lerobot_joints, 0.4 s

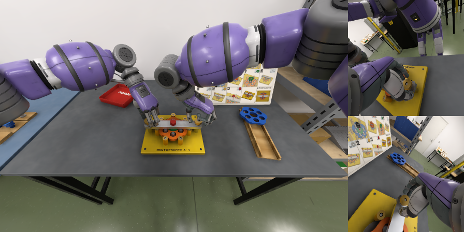R joints 139 12 -118 92 102 -103 168, 488 -95 83, 0 0 -100, -11 -99 0, 40, tips 15 19 124, 24 74 125, 6 74 125, -10 40 66. L joints 121 34 -94 79 129 -88 -94, 489 101 83, 0 0 -100, 72 69 0, 40, tips 15 -19 124, 23 -74 125, 6 -74 125, -10 -40 66. Torso joints 381. Base. Head 0 45. Camera 182 0 413, 71 0 -71, 0 -100 0
{"right_j1.pos": 139.0, "right_j2.pos": 12.4, "right_j3.pos": -118.0, "right_j4.pos": 92.0, "right_j5.pos": 101.8, "right_j6.pos": -103.2, "right_j7.pos": 168.1, "right_grip.pos": 42, "right_thumb_x.pos": 14.6, "right_thumb_y.pos": 18.9, "right_thumb_z.pos": 123.9, "right_index_x.pos": 23.7, "right_index_y.pos": 74.1, "right_index_z.pos": 125.1, "right_middle_x.pos": 6.1, "right_middle_y.pos": 74.4, "right_middle_z.pos": 125.2, "right_ring_x.pos": -9.9, "right_ring_y.pos": 40.3, "right_ring_z.pos": 66.1, "left_j1.pos": 120.9, "left_j2.pos": 34.2, "left_j3.pos": -94.4, "left_j4.pos": 78.9, "left_j5.pos": 128.6, "left_j6.pos": -87.8, "left_j7.pos": -93.7, "left_grip.pos": 42, "left_thumb_x.pos": 15.1, "left_thumb_y.pos": -19.1, "left_thumb_z.pos": 124.3, "left_index_x.pos": 23.4, "left_index_y.pos": -74.4, "left_index_z.pos": 125.1, "left_middle_x.pos": 6.2, "left_middle_y.pos": -74.1, "left_middle_z.pos": 125.0, "left_ring_x.pos": -10.4, "left_ring_y.pos": -40.0, "left_ring_z.pos": 65.7, "t1.pos": 381.4, "forward.pos": 0.0, "left.pos": 0.0, "turn_left.pos": 0.0, "pan.pos": 0.0, "tilt.pos": 45.0}

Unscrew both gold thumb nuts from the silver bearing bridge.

{"right_j1.pos": 139.0, "right_j2.pos": 12.5, "right_j3.pos": -118.0, "right_j4.pos": 92.2, "right_j5.pos": 101.6, "right_j6.pos": -103.1, "right_j7.pos": 167.9, "right_grip.pos": 24, "right_thumb_x.pos": 14.6, "right_thumb_y.pos": 29.1, "right_thumb_z.pos": 123.9, "right_index_x.pos": 23.7, "right_index_y.pos": 63.8, "right_index_z.pos": 125.1, "right_middle_x.pos": 6.1, "right_middle_y.pos": 64.0, "right_middle_z.pos": 125.2, "right_ring_x.pos": -9.9, "right_ring_y.pos": 40.4, "right_ring_z.pos": 65.4, "left_j1.pos": 120.9, "left_j2.pos": 34.0, "left_j3.pos": -94.6, "left_j4.pos": 78.7, "left_j5.pos": 128.5, "left_j6.pos": -87.8, "left_j7.pos": -93.6, "left_grip.pos": 23, "left_thumb_x.pos": 15.1, "left_thumb_y.pos": -29.9, "left_thumb_z.pos": 124.3, "left_index_x.pos": 23.4, "left_index_y.pos": -64.1, "left_index_z.pos": 125.1, "left_middle_x.pos": 6.2, "left_middle_y.pos": -63.9, "left_middle_z.pos": 125.0, "left_ring_x.pos": -10.4, "left_ring_y.pos": -40.2, "left_ring_z.pos": 65.5, "t1.pos": 381.4, "forward.pos": 0.0, "left.pos": 0.0, "turn_left.pos": 0.0, "pan.pos": 0.1, "tilt.pos": 44.9}
